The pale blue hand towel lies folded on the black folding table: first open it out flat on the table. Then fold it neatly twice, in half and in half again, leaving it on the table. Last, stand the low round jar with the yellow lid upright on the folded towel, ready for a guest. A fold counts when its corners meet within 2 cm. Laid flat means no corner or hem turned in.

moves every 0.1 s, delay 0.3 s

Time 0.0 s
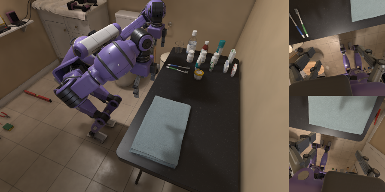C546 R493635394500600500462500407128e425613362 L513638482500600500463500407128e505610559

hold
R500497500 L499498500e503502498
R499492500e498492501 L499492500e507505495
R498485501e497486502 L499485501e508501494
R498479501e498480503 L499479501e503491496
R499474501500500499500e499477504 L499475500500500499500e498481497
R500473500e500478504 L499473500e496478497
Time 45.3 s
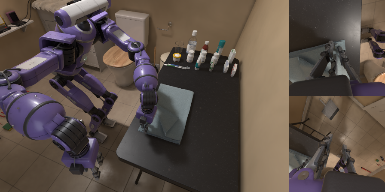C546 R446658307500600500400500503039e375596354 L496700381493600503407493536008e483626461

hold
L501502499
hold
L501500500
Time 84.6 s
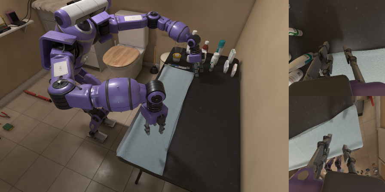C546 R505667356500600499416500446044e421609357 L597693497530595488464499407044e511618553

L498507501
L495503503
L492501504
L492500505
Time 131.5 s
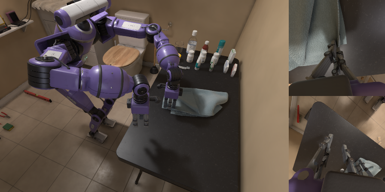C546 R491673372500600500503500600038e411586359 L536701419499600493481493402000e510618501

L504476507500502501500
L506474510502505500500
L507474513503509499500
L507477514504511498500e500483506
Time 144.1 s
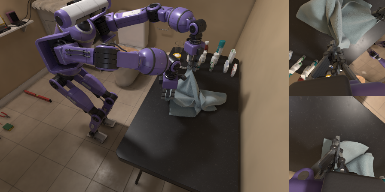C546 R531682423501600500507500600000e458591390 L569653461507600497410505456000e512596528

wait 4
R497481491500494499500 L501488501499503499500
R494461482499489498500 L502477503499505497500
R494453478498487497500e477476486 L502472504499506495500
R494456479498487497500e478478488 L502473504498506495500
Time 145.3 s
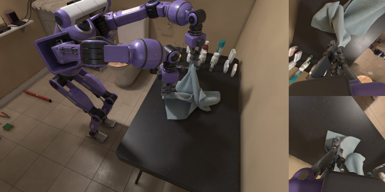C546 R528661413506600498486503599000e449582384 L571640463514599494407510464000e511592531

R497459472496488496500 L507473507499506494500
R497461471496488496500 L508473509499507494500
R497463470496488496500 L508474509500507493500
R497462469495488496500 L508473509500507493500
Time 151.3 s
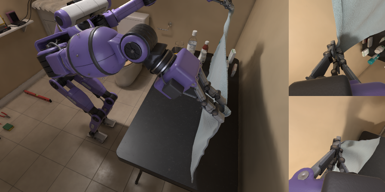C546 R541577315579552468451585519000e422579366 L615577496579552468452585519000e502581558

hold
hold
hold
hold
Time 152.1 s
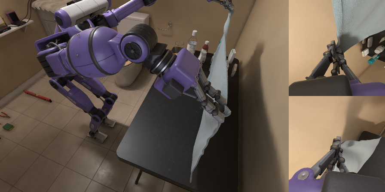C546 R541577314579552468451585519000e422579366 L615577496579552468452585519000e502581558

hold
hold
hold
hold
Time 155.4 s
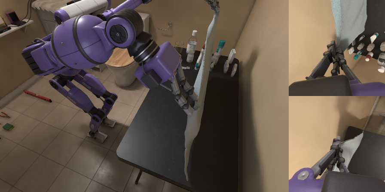C546 R524583323565572473434570527000e413575364 L598583505565571473434570526000e498579564

R463525516505500512500e481511491 L463526516505501512500e490503518
R463526515505500512500 L463526516505500512500e490504518
R464527514505500511500 L463526515505500512500
R463525515505499511500 L462525515505500512500
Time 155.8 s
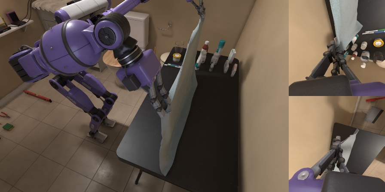C546 R508594330551584479423555532000e403578360 L581594511551584479423555532000e494580573

R462525516505499511500 L462526516504500511500
R463526516505500511500 L463526516504500511500
R463526515504500511500 L463526516504500510500
R463525515504500510500 L463525515504501510500
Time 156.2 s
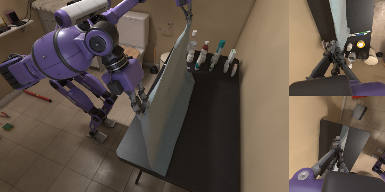C546 R491605336537592485415540535000e394583357 L565605518537592485415540534000e490583581

R463523516504500508500 L463522516504501509500
R462521515503500507500 L462519516503500508500
R461518516503500507500 L461518516503500507500
R462517516503499507500 L462518517503500507500
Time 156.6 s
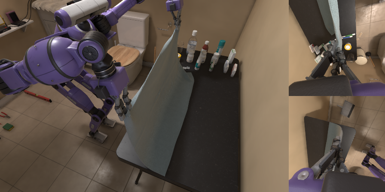C546 R475616343524597490411526537000e384587355 L549616525524597490411526537000e484587590

R462518515503499507500 L462519516503500507500
R465521515503500506500 L464521515503500506500
R474527511503500506500 L474526511503500506500
R485533506503500507500 L486532506502501507500
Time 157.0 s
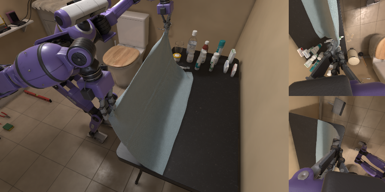C546 R459624350515599494409516537000e372592355 L532624532515599494408516537000e476590598

R503534499503500506500 L502534499502501506500
R514530494502500504500 L514530495502500504500
R511518495 L511518495
L503506499
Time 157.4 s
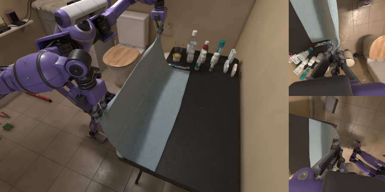C546 R450637354507600498408507538000e363595356 L523637535507600497408507538000e470593603

L499499501500500500500
hold
hold
hold
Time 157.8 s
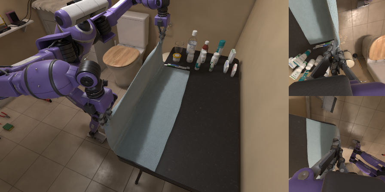C546 R453643352504600499408504538000e367594355 L527643534504600498407505538000e473593601

R500500500
hold
hold
hold
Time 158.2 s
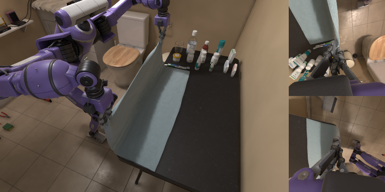C546 R453643352504600499408504538000e367594356 L527643534504600498407504537000e473593601

hold
hold
hold
hold
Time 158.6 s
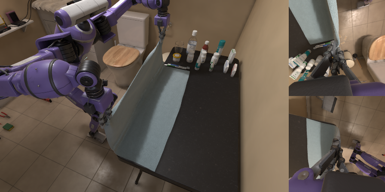C546 R453643352504600499408504538000e367594355 L527643534504600498407504537000e473593601

hold
hold
hold
hold
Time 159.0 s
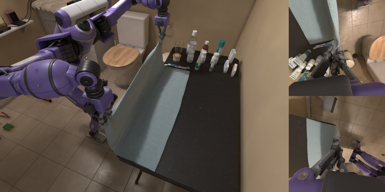C546 R453643352504600499408504538000e367594355 L527643534504600498407504537000e473593601

hold
hold
hold
hold
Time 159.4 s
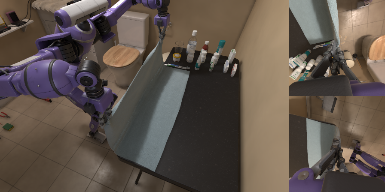C546 R453643352504600499408504538000e367594355 L527643534504600498407504537000e473593601

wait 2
R495491500 L496491502
R489482499 L492482504
R487478499499499499500 L490478506
R488480499 L490480505
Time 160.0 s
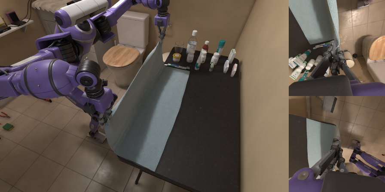C546 R453643352504600499408504538000e367594355 L527643534504600498407504537000e473593601

R493488499 L495489503500500500500
hold
hold
L500500501
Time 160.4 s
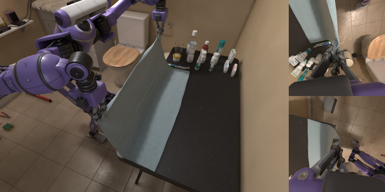C546 R448635352505600498407506537000e364594356 L523635536504600498407505537000e471592603

hold
hold
hold
hold
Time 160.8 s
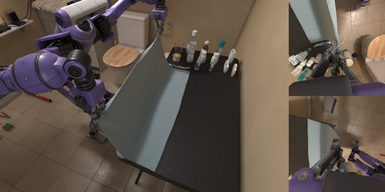C546 R448634352505600498407505537000e363594356 L523634536505600498407505537000e471592603

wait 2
R502511495499501501500 L504513501501501500500
R505524491 L509526502
R509533491 L512534500
R511537492 L513537497
R516537491 L517538495
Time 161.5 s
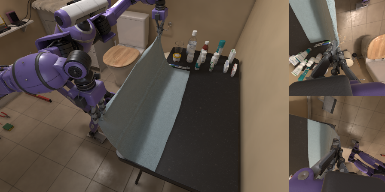C546 R448636352505600498407505538000e364594356 L523636536505600498408505538000e471593603

R521535489 L523535493
R529531486 L530530490
R534526484 L535526487
R535525483 L536527487e526504478
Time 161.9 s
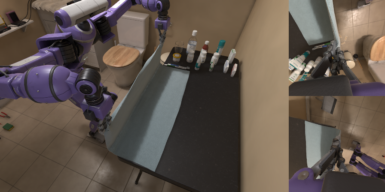C546 R454651348504600498408504538000e367595355 L529651534504600498408505538000e474594601

R533527483498500499500 L535528488500500498500e524505478
R532529484497500497500e530502499 L534528488500500496500e521507480
R531529485497500496500 L533530489499500495500e519508481
R530528485498500496500 L532530490
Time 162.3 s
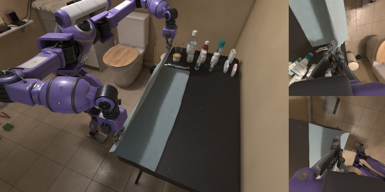C546 R468663343504600499408504538000e382595353 L543663528503600498408504538000e485596593

R528530485 L529530491500500497500
R526529486 L526529491
R524528487 L524528493
R523528488 L522528494
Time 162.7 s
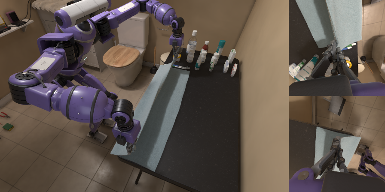C546 R482675337508600497408508538000e396597353 L557676523507600496408508538000e494599584

R521528489 L521528494
R515524490 L516525496
R509520493 L511521498
R505516495 L508517500
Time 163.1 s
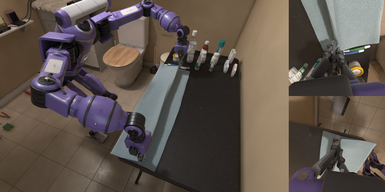C546 R493688332508600497408509538000e409604354 L568688518509600496408510538000e501605575

R504514495 L506515501
R502509496 L504509501
R500504496
L500502504
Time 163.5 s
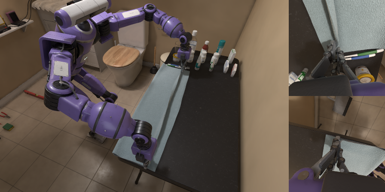C546 R499697330509600497408509538000e417609355 L573697516509600496408510538000e505611569

L500502504
hold
R499501497499500500516 L501502503501500500516
R501501497 L502502503
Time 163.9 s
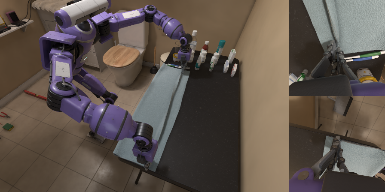C546 R500699329509600497408510538000e418610356 L574699516509599495408510538000e505612568

R503500496499501500532 L503502502501500500532
R503500496 L504501502
R504499497499500500536 L504500500501500500540
R506498498 L505498497501500500533
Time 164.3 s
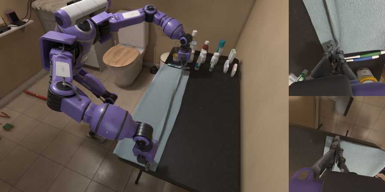C546 R500699329509600497408510538002e418610356 L574699515509599495408510538000e505612568

R507497498500500500514 L507497496500500500527e503497492
R507496497 L507497496
R506493498 L506493498
R504488499 L503488499
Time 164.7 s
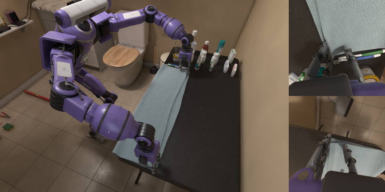C546 R502698328509599496408510538048e420611356 L576698515509600497408510538049e506612567

R502482500 L501483499
R499477500 L499477500
R498478501e496487500 L499477500e499494503
R499487501 L499487501e499494502
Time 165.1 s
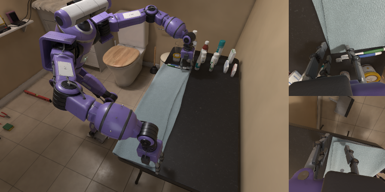C546 R504694327509599496408510538058e422611357 L578694514509600496408510538058e507611564

R500497500
hold
hold
R506500520500500501478 L491500480501500501478
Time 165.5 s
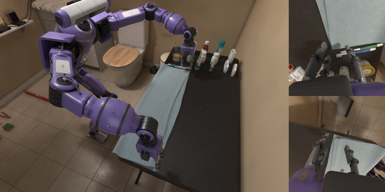C546 R504687327509599496408510538058e421606357 L578687515509600496408510538058e506608566

R513500540500499502500 L483500460
R517501546501499502500e512492506 L480500452501500502500e508499479
R516501545 L480501454e509497475
R516500546501500501500 L480501454500500502500
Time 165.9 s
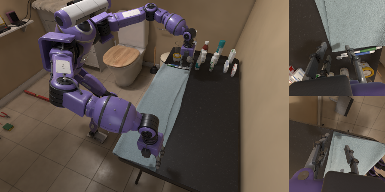C546 R506687333508600496408509538058e421606357 L575687508508600497408509538058e507608564

R515501546501500502500 L480501455
R516502546 L480501454500500501500
R517502546 L480501454e506499471
R516501545 L480503455
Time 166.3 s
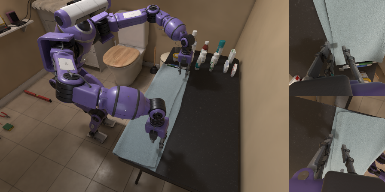C546 R513687353506600497408507538036e427604360 L567688488506600498407506537036e510607554

R516501545501500501500 L480506455
R516504545 L481513457
R517508544 L483519461500500501500e503510467
R516515541e523504517 L488522475e501508477
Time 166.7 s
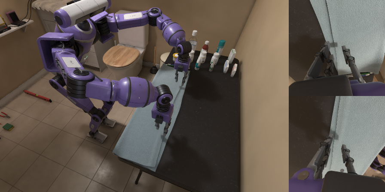C546 R520688374505600497408506538036e435603365 L558689468505600498407506537036e513608542

R514520537 L494520488e501511488
R509520524 L499515496e500509497
R503519510 L499511500500500499493
R501514502 L498505501
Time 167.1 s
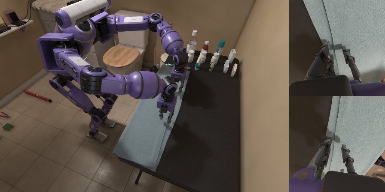C546 R527693393504600498408505538036e446605372 L551697453504600499407505537036e514612528

R499510500500499499493 L497502501500500500485
R498505501 L497501502
R497502501500500500486 L496501502500500500490
R497501501 L496502502500500500490
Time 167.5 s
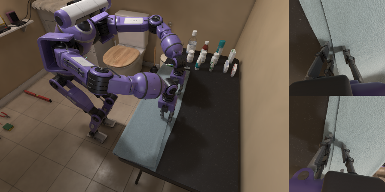C546 R529700397504600498407505538036e450609376 L551701453505600499407505537036e514615527

R496501501500500500490 L497502502500500500490
R497501501500500500492 L497502502500500500490
R497502501500500500490 L496502501500500500490
R496502502 L496503502500500500490
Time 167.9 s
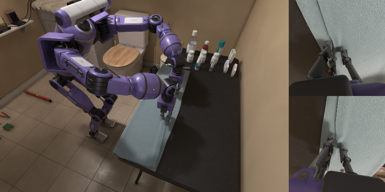C546 R527701398505600498407505537020e450609375 L549701454505600499407505537021e514614529

R496502501500500500495 L497503502500501500490
R496502501500500500495 L498503501500501500494
R497502502 L499502500500500500493
R498502501 L500502500500500501492
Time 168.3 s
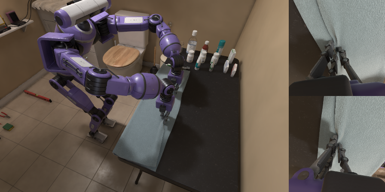C546 R526701399505600497407505537007e449609374 L547701454505600498407506537012e514614530

L500502501500500501492
hold
R500500500 L501501500
R501495499 L502495500500500500495
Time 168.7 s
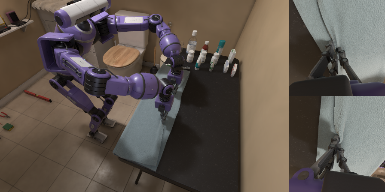C546 R524702399505600497407506537002e448609374 L547701455505600498408505538007e514614530

R503488498 L503488499
R506483497 L506484497
R507483496 L507484496
R505490497 L505490497
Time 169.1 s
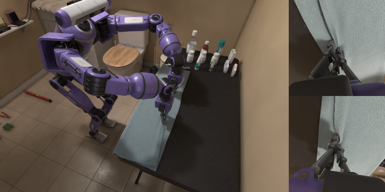C546 R525700399505600497407505537002e448608374 L548700455504600498408505538000e514614531

hold
hold
hold
R507501496 L505500498
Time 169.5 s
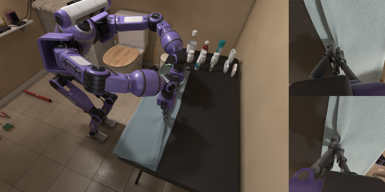C546 R527695398505600498407505537002e448606374 L550694453504600498408505538000e514612530

R513502492501501500500 L510502495501500499500
R513505492 L511506495e500503488
R509508494 L509508496e500504490
R506509496 L506509497e500505492
R504509498499500499514 L503510499500500500516e500505495
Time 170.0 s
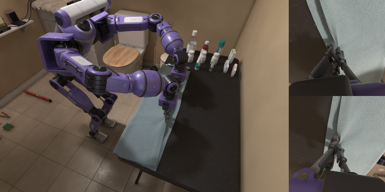C546 R530695396505600498408505538002e450608375 L552695452505600498408505538000e514613527

R501506499
R500502499500500500530 L501501500500500499532
R502498498 L502498499
R503498498500500500540 L504498498500500500540
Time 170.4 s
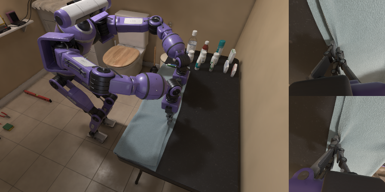C546 R533699395505600498408505538002e452611377 L555699451505600499408505538000e514615524

R505498499 L506497497500500500533
R507497498500500500516 L506497497500500500521
R506494498 L505494498
R504492499 L504492498
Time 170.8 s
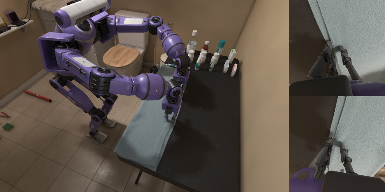C546 R534699394505600499408505538036e452611378 L556699450505600499408505538031e514615523

R502485499 L502485499
R500481500 L499481499
R500486500 L499486500
hold
